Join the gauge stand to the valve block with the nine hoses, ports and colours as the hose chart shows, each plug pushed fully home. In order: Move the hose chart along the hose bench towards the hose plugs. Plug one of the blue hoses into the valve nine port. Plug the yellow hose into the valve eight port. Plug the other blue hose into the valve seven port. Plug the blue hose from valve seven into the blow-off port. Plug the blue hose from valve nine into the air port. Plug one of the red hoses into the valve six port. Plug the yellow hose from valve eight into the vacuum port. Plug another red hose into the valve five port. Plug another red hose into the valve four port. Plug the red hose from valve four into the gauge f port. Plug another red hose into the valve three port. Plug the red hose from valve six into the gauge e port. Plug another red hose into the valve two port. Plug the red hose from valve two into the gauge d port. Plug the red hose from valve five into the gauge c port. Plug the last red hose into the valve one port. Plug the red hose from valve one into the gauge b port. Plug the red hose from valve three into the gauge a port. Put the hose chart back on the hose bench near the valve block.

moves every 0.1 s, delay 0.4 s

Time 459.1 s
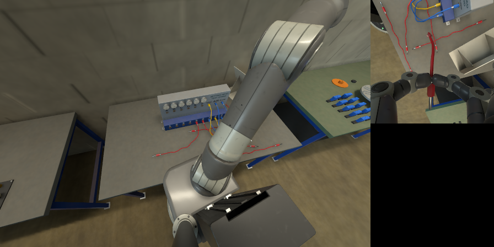C556 R618603390499600503505497600000t500486658i530613666m500509661r470616664e551533318 E476556

R447476480498479502500t500511493i500498501m500482488r500497502
R446479480498480502500
R444481481498481502500
R442484482498482502500t500512492i500498501m500480487r500498501
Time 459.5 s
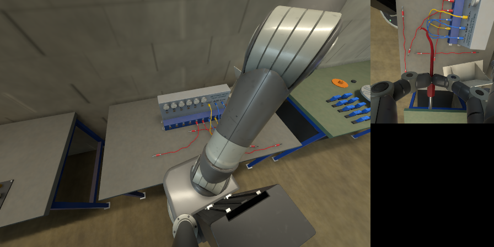C556 R598590382496600501470498595000t500487658i530611668m500509661r470612667e541525305 E476556

R442486483497483502500
R441487485497485502500t500513492i500498502m500479486r500498501
R440489487498486501500
R438491489498487501500t500514491i500498501m500478484r500498501
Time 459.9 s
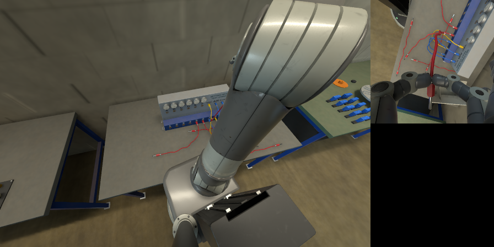C556 R574581373495600498443499582000t500487658i530610668m500509661r470609668e531521290 E476556

R437492491498489501500
R437494495499491501500t500515490i500499500m500476483r500498502
R437496499499492501500t500516490i500498501r500498501
R437497501499494501500m500475482r500498501
